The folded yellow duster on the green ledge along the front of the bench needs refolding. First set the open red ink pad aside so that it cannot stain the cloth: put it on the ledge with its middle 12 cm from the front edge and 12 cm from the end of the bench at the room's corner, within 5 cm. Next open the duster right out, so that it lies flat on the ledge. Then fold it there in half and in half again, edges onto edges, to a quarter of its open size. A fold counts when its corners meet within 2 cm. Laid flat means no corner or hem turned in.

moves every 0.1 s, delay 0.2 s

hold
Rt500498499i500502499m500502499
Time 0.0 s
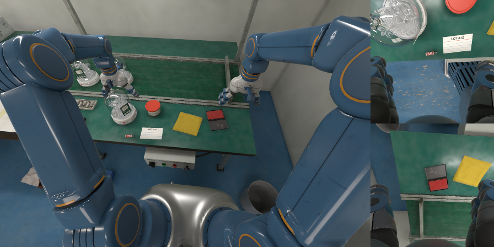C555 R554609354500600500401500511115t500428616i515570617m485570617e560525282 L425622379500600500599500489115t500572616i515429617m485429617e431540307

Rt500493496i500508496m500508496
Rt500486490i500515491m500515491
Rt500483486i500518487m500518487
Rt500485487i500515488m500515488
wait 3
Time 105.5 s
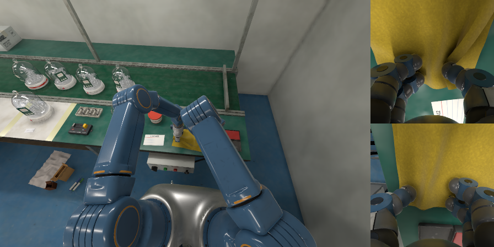C555 R538704352500600497510503599040t500467615i515531617m485530617e512587317 L490704367499600496489496401029t500527616i515475617m485475617e458589333

hold
L500499499501500500500
hold
hold
hold
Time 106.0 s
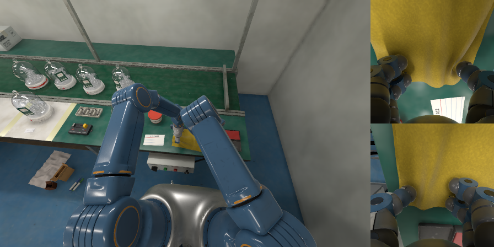C555 R538704352500600497510503599040t500467615i515531617m485530617e512587317 L490703366499600497489497401066t500545616i515457617m485457617e458587333

L500500499
hold
hold
L500500499499500500500
L500501499498500500500
hold
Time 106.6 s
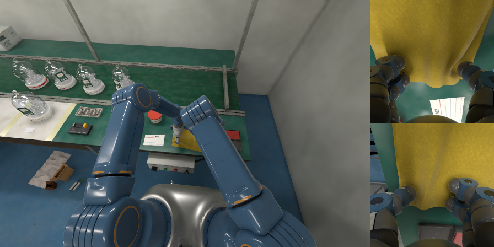C555 R538704352500600497510503599040t500467615i515531617m485530617e512587317 L490703366499600497489496401067t500546616i515456617m485456617e458588333

L500502499
L500502499
L500502500
hold
hold
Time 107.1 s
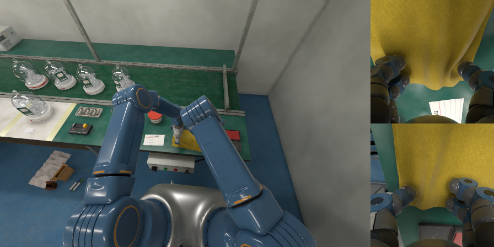C555 R538704352500600497510503599040t500467615i515531617m485530617e512587317 L490704366499600495489495401068t500546616i515456617m485455617e458589333

R500498499502500500500
R500496497504500500500t500497501i500503501m500503501
R500497497t500491501i500510501m500510501
R501499498t500484501i500516501m500517501
R501500499t500485500i500516500m500516500
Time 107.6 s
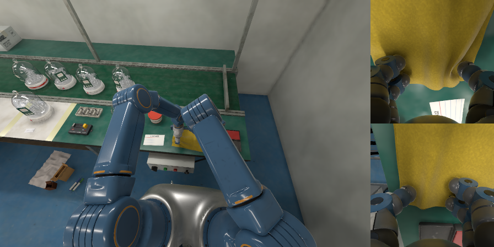C555 R538703351500600500510500599042t500466616i515531618m485531617e512584317 L490704366499600495489495401067t500546616i515456617m485456617e458589333

R501500499
R501499498
R501499498 Lm500499501
R501500499
R502500499
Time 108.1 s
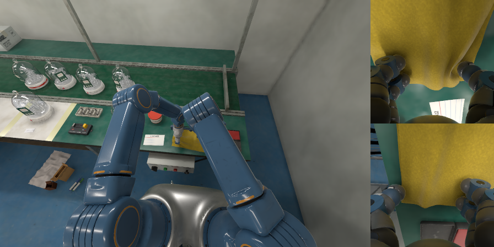C555 R539703351500600500510500599074t500451616i515547618m485547618e513584317 L490704366499600495489495401067t500546616i515456617m485456617e458589333

R502501499
R501501499
R500502499
R500502499499500500500 Lm500498500
hold
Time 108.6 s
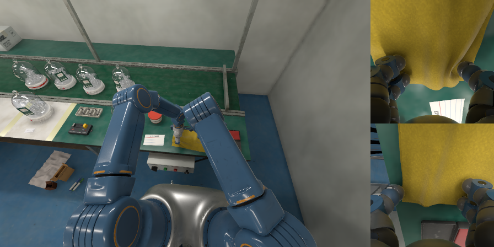C555 R539704350500600500510500599075t500450616i515548618m485548617e513584317 L490704366499600495489495401067t500546616i515456617m485456618e458589333

R500501500 L500500499500500500500
hold
Rm500501500
hold
Ri500500499
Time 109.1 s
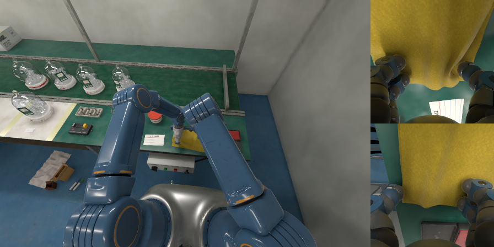C555 R539704350500600500510500599075t500450616i515548618m485548617e513585318 L490704366499600495489495401068t500546616i515456617m485455618e458589333

Rt500503500i500498499m500497500
R501501501499500500500t500509500i500492500m500491500
R501501503t500512500i500488500m500488500
R500501504t500502500i500498500m500498500
R500501503t500505500i500495500m500495500
R501501502t500509498i500492499m500492499
R501501503t500511498i500491499m500491499
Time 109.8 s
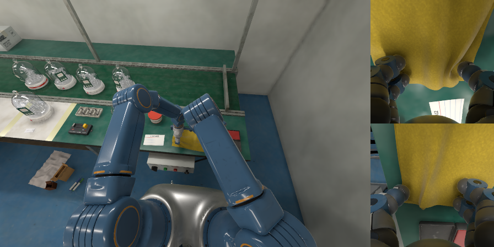C555 R540704352500600499510501599060t500458616i515541617m485541617e513586317 L490704366499600495489495401068t500546616i515456617m485455618e458589333

R501500503499500500500t500510498i500491499m500492499
R500500502498500500500t500508498i500492499m500492499
R500500502t500504499 Lm499499499
Rt500502500m500497500
Rt500500501i500498500
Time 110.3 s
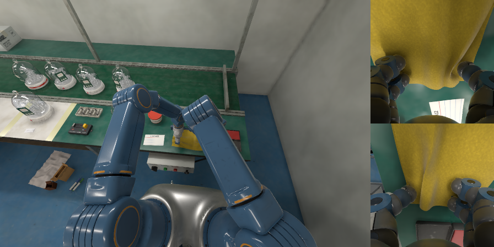C555 R540705353500600498511502599040t500469614i515532616m485532616e513588318 L490704366499600495489495401068t500546616i515456617m485455618e458589333

Rt500499502i500500501m500500501
Rt500498501m500501501
Lm500501501
Rm500500501 Lm501501501
hold
R500500500501500500500t500500501m500501501 L500500500t500497500i500503500m500503500
R500501500504500500500 L500501502502500500500t500492500i500508500m500508500
R500501499507500500500i500501500 L500502503503500499500t500488500i500512500m500512500
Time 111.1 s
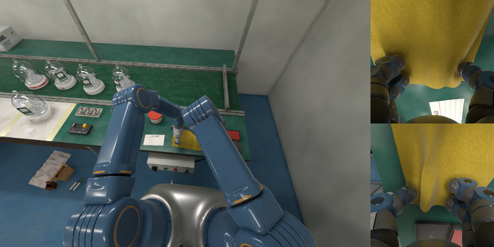C555 R540704353500600498510502599039t500468615i515530617m485529617e513587318 L490704366499600495489495401067t500546616i515456617m485455617e458589333

R500500498511500500500m500501500 L500501503502500499500t500488500i500512500m500512500
R499500497512500499500i500500501 L500500503t500496500i500503500m500503500
R499500496510500499500t500497500i500503500m500502500e509489501 L501501503t500495498i500504499m500504499
R499501497509500499500t500492500i500505500m500505500e482502494 L501501502t500492497i500507498m500507498
R499501498508500498500t500490501 L499500501t500489497i500509498m500508498
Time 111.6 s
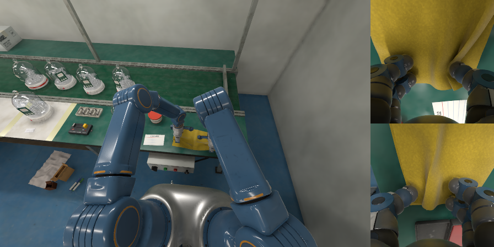C555 R539704352501599515511485598038t500470615i515531617m485531617e519579319 L490704368500600499489499401046t500535616i515466617m484466617e458589333

Rt500489501 Lt500492498
Rt500490502 Lt500494499i500506499m500505499
Rt500490502 Lt500496499m500504499
R500500500 Li500504500m500504500
Rt500491502 Lt500497500i500503500
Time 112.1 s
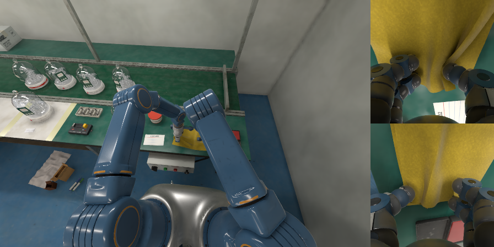C555 R539703352503598522510478597048t500465615i515535617m485535617e513580317 L490704368500600498489498401027t500524613i515475616m484473615e458589333

Lm500503500
Lt500497500i500503499m500503500
Lm500503500
R500503499t500496501 Lt500500501i500501500m500501500
R500505499503500500500 Lt500502501i500499501m500499501
R499506499507500500500t500497501 L500500501t500503502
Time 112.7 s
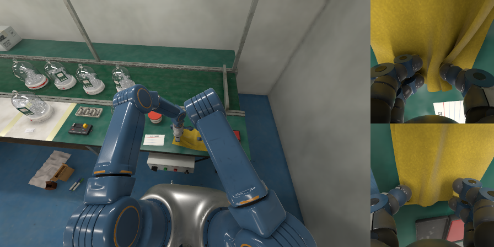C555 R540702352503598522510478597052t500461616i515535617m485535617e514579317 L490704368500600498489498401020t500521613i515479615m484478615e458589333

R499505498512500499500 L500500503i500498501m500498501
R499504499515500499500 L501500504t500502501i500498501
R500504501515499499500t500496502 L501500504
R500504501513499499500 Lt500501501m500499501
R500505501508500499500 L500501502t500501501
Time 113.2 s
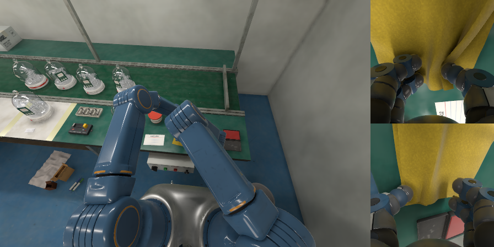C555 R540701351504592539510461592049t500463615i515535617m485535617e498588310 L491704370500600498489499401024t500523615i515477616m484476616e458590334

R500506502t500494502 L500501502m500499501
hold
Rt500492502
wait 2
R500505502t500491503 L500500501498500501500t500499500
R500504502 L500501502496500501500t500497499i500502500m500502499
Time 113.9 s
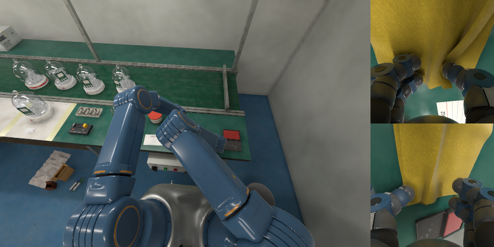C555 R540701351505590544510456589048t500465615i515535617m485535617e494591308 L490704370500600498489498401026t500524616i515477617m484476617e458590334

Rt500490502 L500501503
Rt500491502 Lt500497499i500503500
L500501502m500502500
Rt500491501
L501500502499500500500t500498499
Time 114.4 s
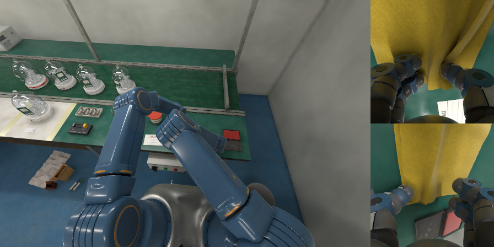C555 R540701351505590544510456589049t500464616i515535617m485535617e494591307 L490704371499600495489495401022t500522615i515478617m485477616e458593334

L501500502i500501499m500501500
Rt500491501
hold
Li500501500
Rt500491501
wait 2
R500507503495500501500t500487501i500504500m500504500
